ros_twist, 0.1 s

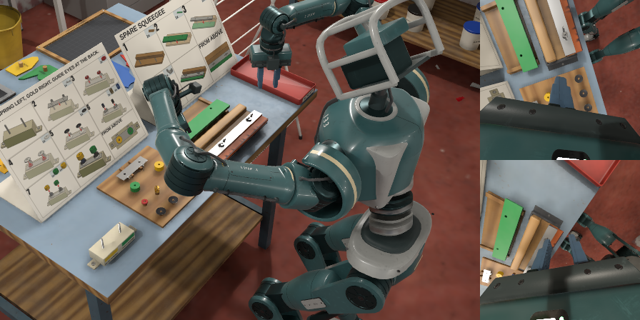R 395 -128 152, -1 0 -100, -73 -68 0, 34. L 459 183 130, -10 -35 -93, -84 52 -11, 0. Base. Camera -297 1146 1227, 37 -62 -69, -83 -56 5

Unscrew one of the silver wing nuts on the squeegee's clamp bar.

right_twist: {linear: {x: 0.007, y: 0.024, z: -0.019}, angular: {x: -0.02, y: 0.01, z: -0.36}}
right_gripper: {position: 0.034}
left_twist: {linear: {x: 0.003, y: -0.021, z: -0.007}, angular: {x: -0.36, y: 0.16, z: 0.33}}
left_gripper: {position: 0.000}
cmd_vel: {linear: {x: 0.000, y: 0.000}, angular: {z: 0.00}}
